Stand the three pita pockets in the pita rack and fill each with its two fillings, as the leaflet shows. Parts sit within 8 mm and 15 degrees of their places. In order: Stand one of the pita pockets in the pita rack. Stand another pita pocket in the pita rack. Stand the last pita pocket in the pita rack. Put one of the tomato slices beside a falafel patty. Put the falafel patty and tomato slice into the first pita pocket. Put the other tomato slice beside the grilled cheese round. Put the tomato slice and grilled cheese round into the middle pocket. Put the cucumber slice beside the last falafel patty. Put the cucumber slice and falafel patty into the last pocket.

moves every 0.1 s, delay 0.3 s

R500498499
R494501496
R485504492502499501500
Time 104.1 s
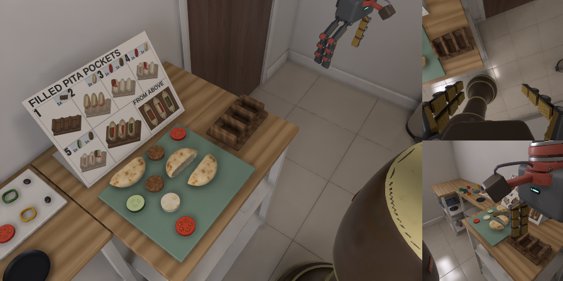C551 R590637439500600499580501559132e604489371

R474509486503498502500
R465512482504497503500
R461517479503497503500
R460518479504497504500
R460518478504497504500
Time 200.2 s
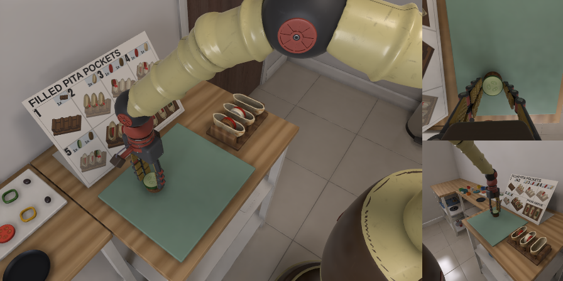C551 R457693374499600499581500441052e531553347

hold
hold
hold
R501498499500500500516
hold
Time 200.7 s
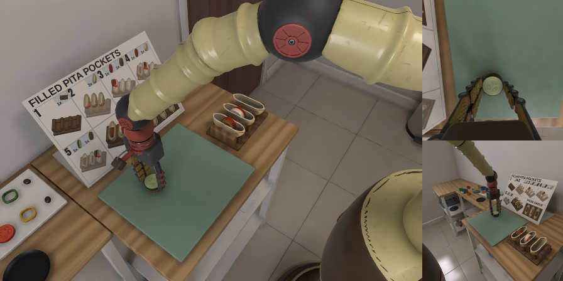C551 R457695374499600500581500441052e531555347

hold
hold
hold
hold
hold
hold
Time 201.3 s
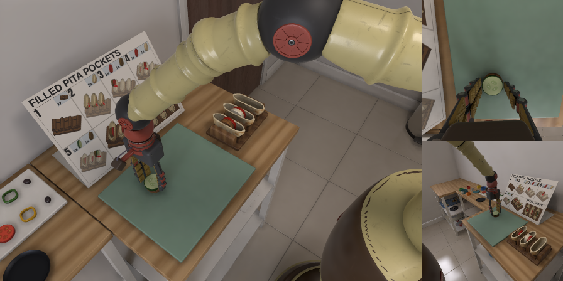C551 R457695374499600500581500441061e530555347

hold
R501499499503500498500
R501500498506500496500
R500501497508500494500
R500501498510500493500
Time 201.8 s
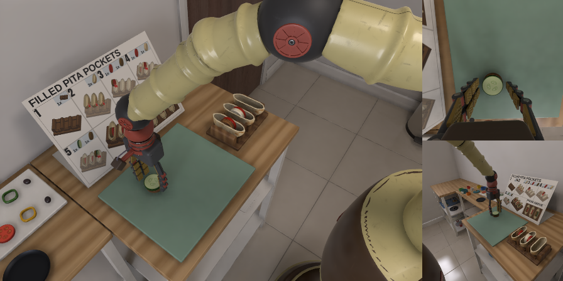C551 R457695374499600500581500441068e531555347

R501502499511499493500
R501502500511499493500
R502503500508500494500
R502502500505500497500
hold
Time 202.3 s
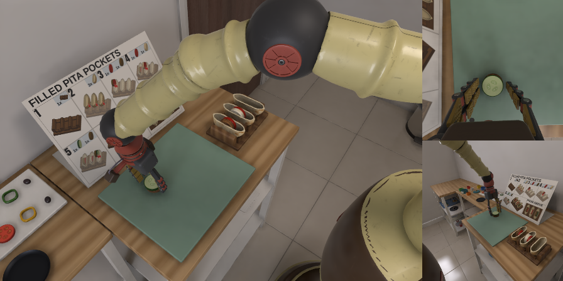C551 R457697374510599514581501441068e526558341

R502498500501500500500
hold
hold
R501499499
hold
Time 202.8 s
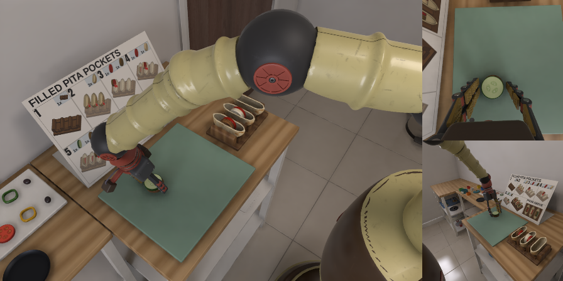C551 R457698374515596522581501441068e523562339

hold
R502499499
hold
hold
hold
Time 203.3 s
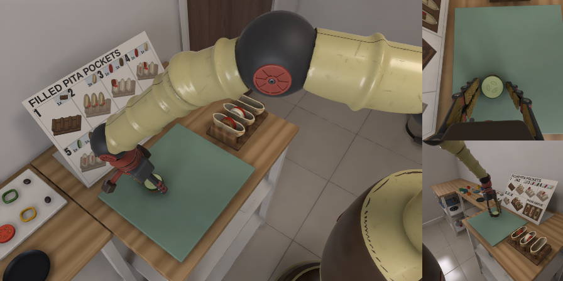C551 R457698374515596522581501441068e523562338

R501498500500500500476
hold
hold
hold
hold
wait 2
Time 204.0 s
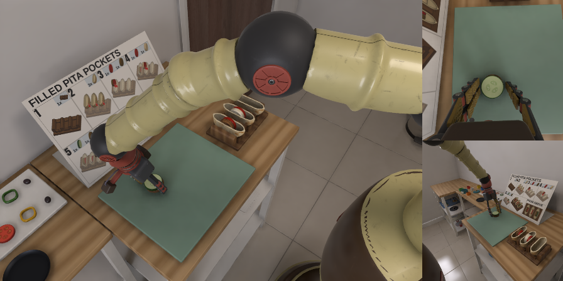C551 R457699373515596522581501441062e523562338

hold
hold
hold
hold
hold
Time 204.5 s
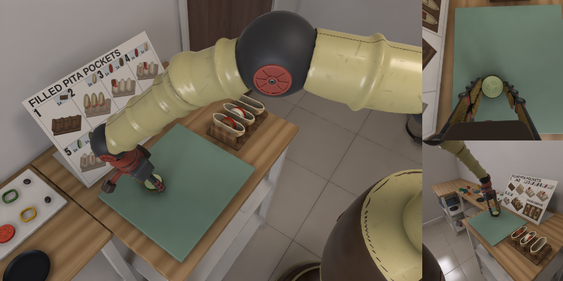C551 R457698373515596523581501441052e523562338

R503495500
R504490501
R504484502
R504480503
R504479503
R503480504
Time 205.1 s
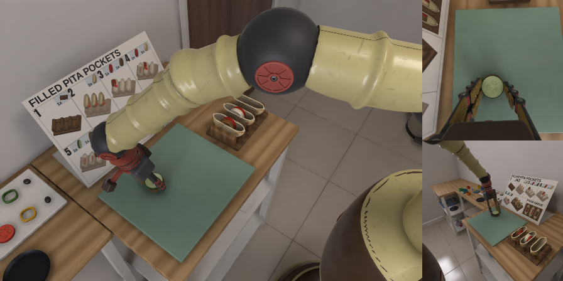C551 R458696374515596522581501441052e524561338

R503484503
R503489502
hold
R502497500
hold
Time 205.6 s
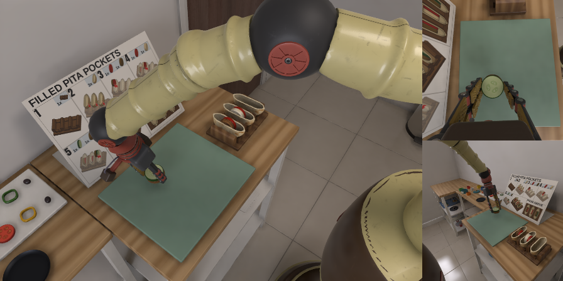C551 R459688375515596522581501441052e527555339

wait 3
R501497500
hold
hold
R502498500
hold
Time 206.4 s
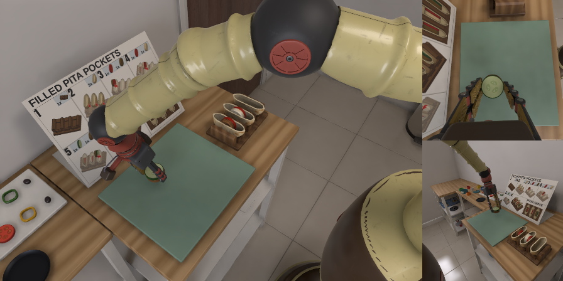C551 R459687375516596522581501441052e527554339

R502497501
R505495503497500503500
R509492506494499505500
R516488510490499508500
R520485513488499510500
R521485516487499512500
R520486517487498512500
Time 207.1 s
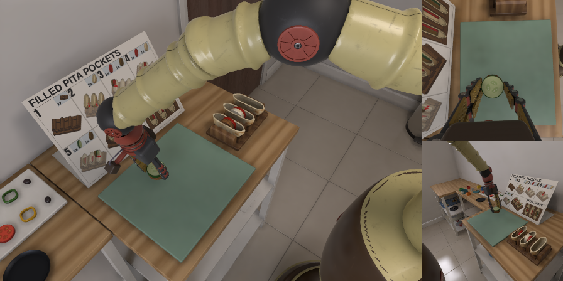C551 R461686377511598517581501442052e530551341

R521487517486498511500
R522488518486499511500
R523488519486499511500
R525490519487498511500
R525491520487498511500
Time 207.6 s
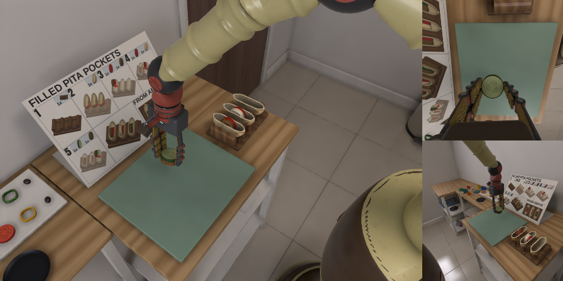C551 R470680385492600496582505443052e545539352

R525491521486499511500
R525492522486499511500
R526493522487498511500
R526495521487498511500
R525494522487499511500
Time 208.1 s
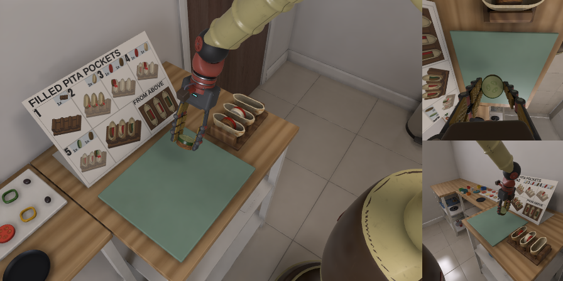C551 R483675397471591470582508444052e558538365

R527494523486499511500
R529495525487498511500
R530497527488498511500
R531499529489499509500
R533500533490499508500
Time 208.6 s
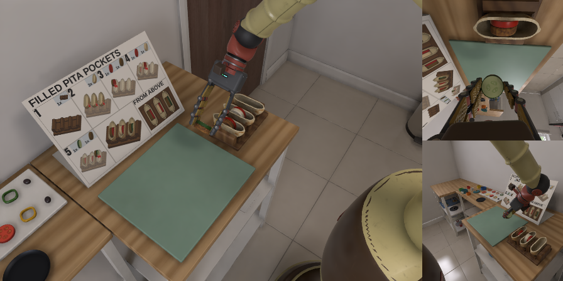C551 R497672409455574449582512444052e569545381

R535502537490499508500
R538503541490499508500
R539505542490499508500
R537504540491499508500
R533504536491499508500
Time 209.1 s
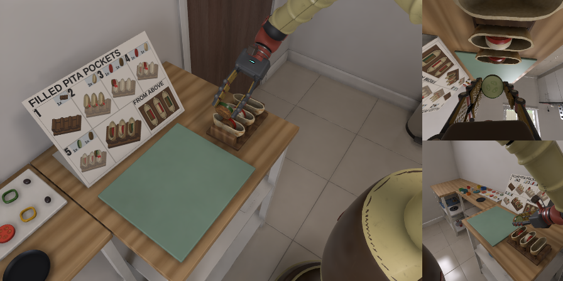C551 R514673426445554436581515443052e579559399

R527504530491499508500
R522505523491499507500
R515507516493499505500
R509509510495500503500
R503509504
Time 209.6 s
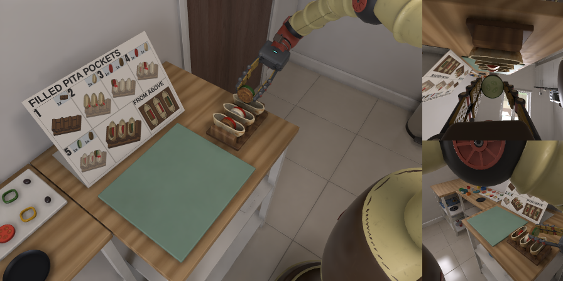C551 R531675446440534427580517443052e591583416

R501506501
R500502500
hold
hold
R500499498500500501500
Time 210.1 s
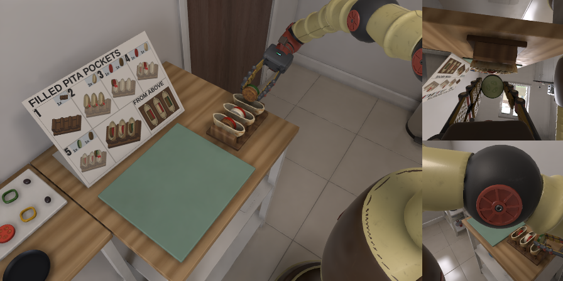C551 R535680451439527425579517442052e594597420

hold
R500498498500500500500
hold
hold
hold
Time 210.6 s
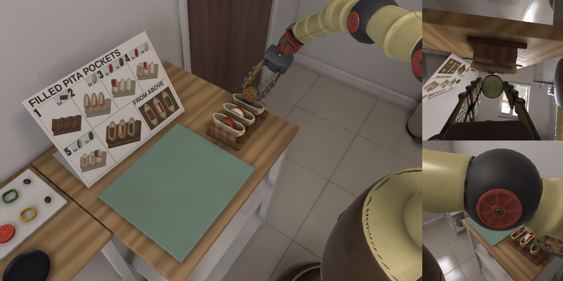C551 R535680451439526425579517442052e594598420

hold
R499500498
R499501498
R499502497
R499501497
hold
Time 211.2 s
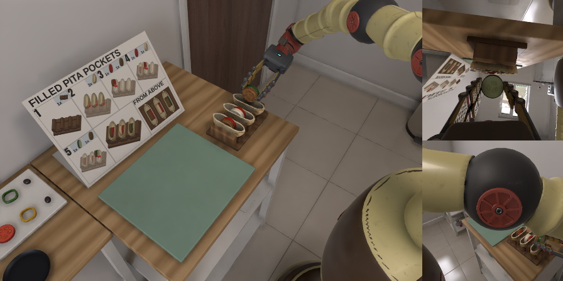C551 R535681451439527425579517442052e594598420

R500499498
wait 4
R499498498
R499498497
R499498497
hold
